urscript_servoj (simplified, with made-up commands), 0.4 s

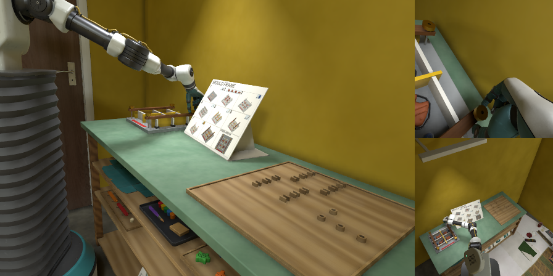R joints -2 64 67 57 -42 15, 387 -711 874, -1 -1 -100, 86 -51 -1, 21, tips 14 22 124, 15 72 125, 7 43 74, -10 40 66, -21 39 59. Torso joints 395. Base. Camera -1048 -720 1126, 96 -5 -27, -4 -100 5
servoj([-0.0305, 1.1148, 1.1764, 0.9933, -0.7289, 0.2544])
rq_move(200)
set_thumb([0.014, 0.022, 0.124])
set_index([0.015, 0.072, 0.125])
set_middle([0.007, 0.043, 0.074])
set_ring([-0.010, 0.040, 0.066])
set_little([-0.021, 0.039, 0.059])
set_torso([0.395])
set_base([0.000, 0.000, 0.0000])

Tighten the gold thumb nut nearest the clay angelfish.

servoj([0.1360, 1.1185, 0.9829, 1.4071, -0.8249, -0.4866])
rq_move(199)
set_thumb([0.015, 0.022, 0.124])
set_little([-0.022, 0.039, 0.059])
set_base([0.000, 0.000, -0.0002])
